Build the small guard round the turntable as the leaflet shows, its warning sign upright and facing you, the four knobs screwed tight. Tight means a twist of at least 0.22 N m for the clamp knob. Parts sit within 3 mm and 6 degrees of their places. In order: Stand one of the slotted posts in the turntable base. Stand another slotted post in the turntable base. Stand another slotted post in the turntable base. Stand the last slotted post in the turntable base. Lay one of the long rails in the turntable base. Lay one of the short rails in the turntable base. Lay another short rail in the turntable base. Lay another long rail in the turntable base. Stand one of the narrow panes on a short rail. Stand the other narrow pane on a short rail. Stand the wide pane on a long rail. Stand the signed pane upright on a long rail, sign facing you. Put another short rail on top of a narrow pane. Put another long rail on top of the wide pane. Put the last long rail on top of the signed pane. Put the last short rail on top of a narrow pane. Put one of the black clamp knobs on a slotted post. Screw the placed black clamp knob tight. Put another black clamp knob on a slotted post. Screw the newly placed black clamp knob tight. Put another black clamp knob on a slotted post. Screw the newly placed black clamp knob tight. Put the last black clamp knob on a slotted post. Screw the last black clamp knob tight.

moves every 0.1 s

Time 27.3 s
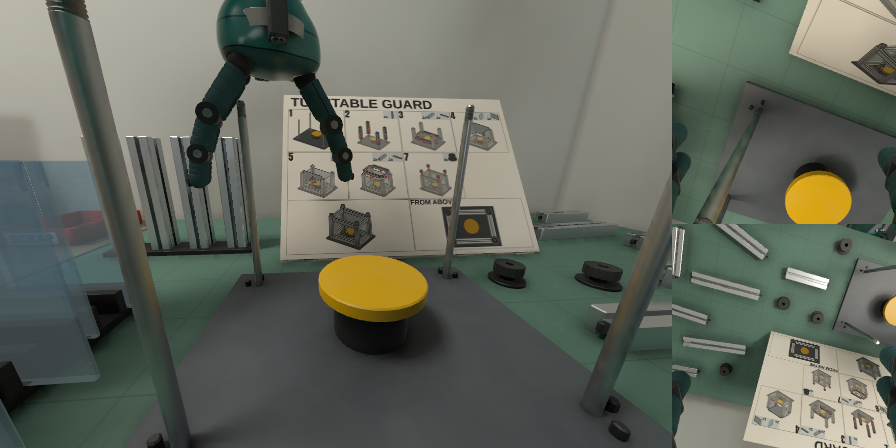C516 R577429319500600500408500461126t500425646i512574647m488574647e603408259 L482502314500600500592500539126t500575645i512426647m488426647e419460278 E478516

hold
E509498
E532492
E564483
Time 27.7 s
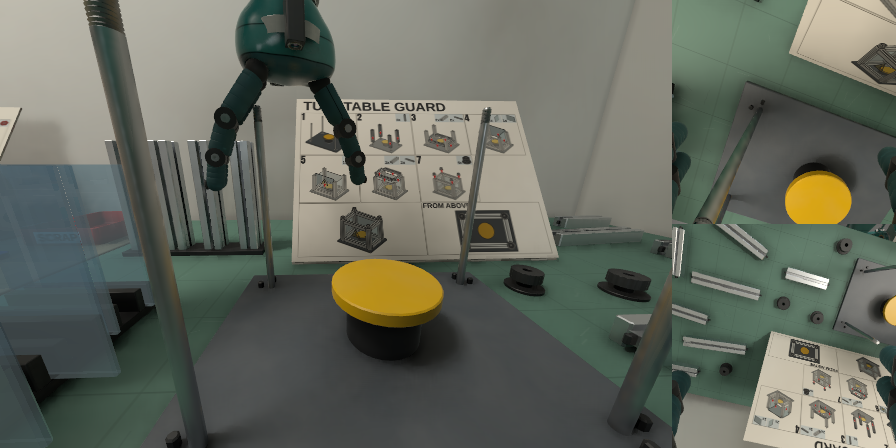C515 R581430316500600500406500465126t500425646i512574647m488574647e604408255 L485502315500600500594500535126t500575645i512426647m488426647e421460281 E482515

E597474
E623468
E638464
E639464
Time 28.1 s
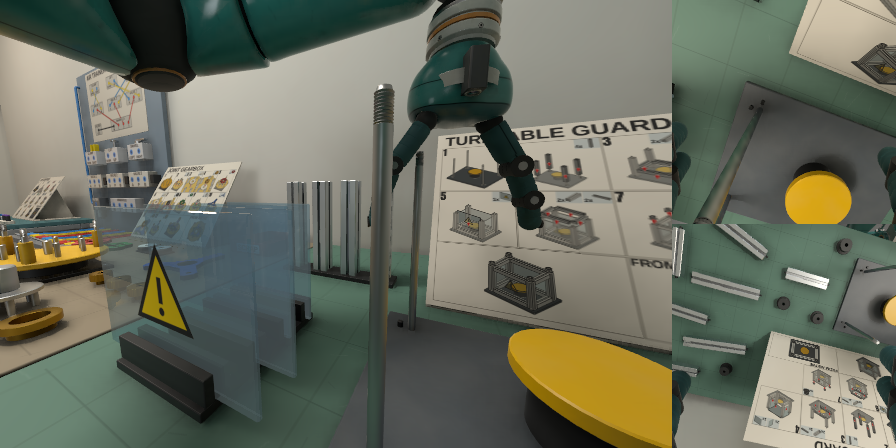C508 R614432263500600500401500514126t500425646i512574647m488574647e606410198 L530504308500600500599500486126t500575645i512426647m488426647e457462309 E512507

E626467
E600474
E565483
hold
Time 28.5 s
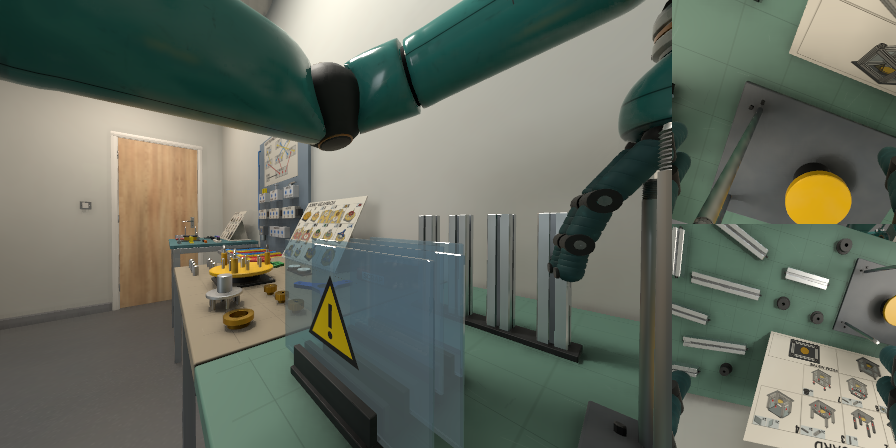C501 R617437209500600500417500556126t500425646i512574647m488574647e581415154 L561509286500600500583500444126t500575645i512426647m488426647e497467319 E536500

hold
hold
hold
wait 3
E491502
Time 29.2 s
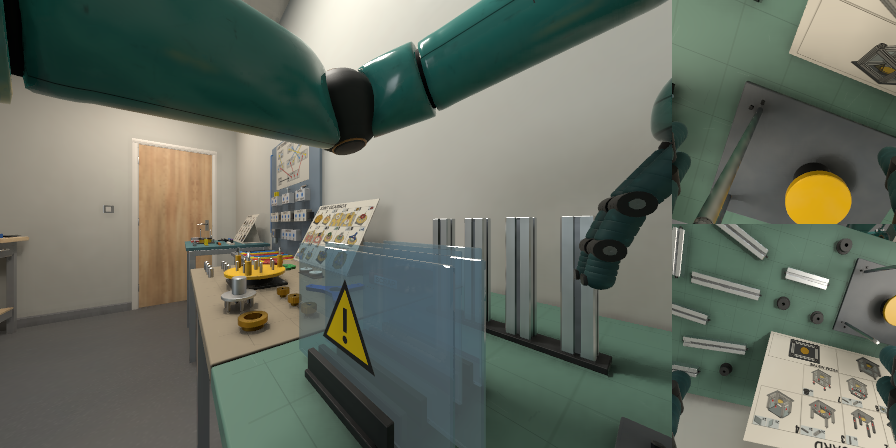C500 R616437203500600500420500560126t500425646i512574647m488574647e578415151 L564509283500600500580500440126t500575645i512426647m488426647e501467319 E537500

E470506
E440511
E409517
E381522
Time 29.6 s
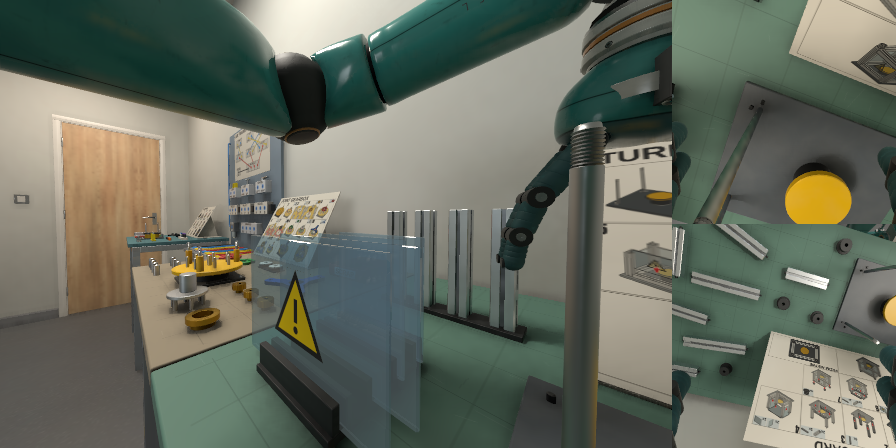C502 R620439218500600500412500547126t500425646i512574647m488574647e589418160 L556512289500600500588500453126t500575645i512426647m488426647e488470315 E528502

E360526
E347528
E344529
E350528
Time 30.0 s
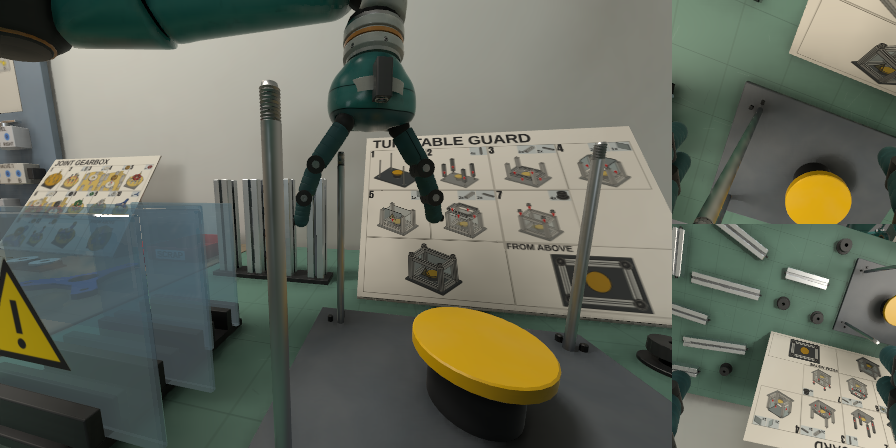C509 R601434290500600500401500488126t500425646i512574647m488574647e609412225 L508506311500600500599500512126t500575645i512426647m488426647e437464294 E489509

E365525
E389521
E419515
E452509
